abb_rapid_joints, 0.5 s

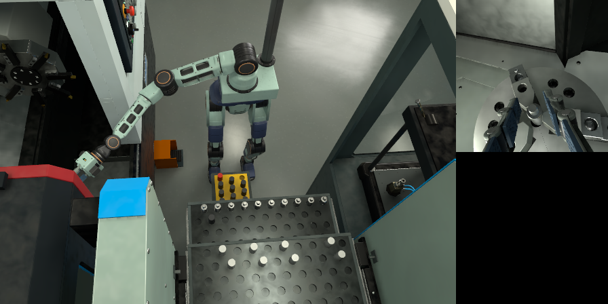R joints 90 101 85 48 -39 -8 42, 491 -807 258, 67 -73 -12, 1 17 -99, 39. Torso joints 450. Base. Camera 1144 -276 1723, -46 10 -88, 13 99 4
MoveAbsJ [89.7,101.3,85.0,47.7,-39.3,-7.6,42.4], vmax, fine, tool0;
g_MoveTo 39.4;
Set_torso [449.5];
Set_base [0.0,0.0,0.0];

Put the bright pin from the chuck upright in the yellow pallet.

MoveAbsJ [90.5,100.6,83.5,49.3,-38.0,-8.6,42.3], vmax, fine, tool0;
g_MoveTo 30.1;
Set_base [-0.2,0.0,0.0];
